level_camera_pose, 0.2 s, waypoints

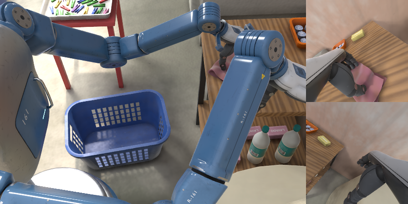R 328 763 563, 0 100 0, 100 0 -1, 136, tips 21 -15 175, 30 148 177, 6 149 178, -18 150 173, -40 147 146. L 285 1003 965, 1 100 2, -98 1 -19, 82, tips 23 -17 177, 29 -120 178, 5 -120 178, -17 -116 173, -40 -119 155. Camera 1830, -4 79 62, 100 5 0
R582691391500600500600500499136t500500500i500500500m500500500r500500500l500500500 L571751491501600502402501481082t500500500i500500500m500500500r500500500l500500500

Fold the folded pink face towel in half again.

L569752491501600501400501498081t499501500i500503500m501502500r500501500l500501500
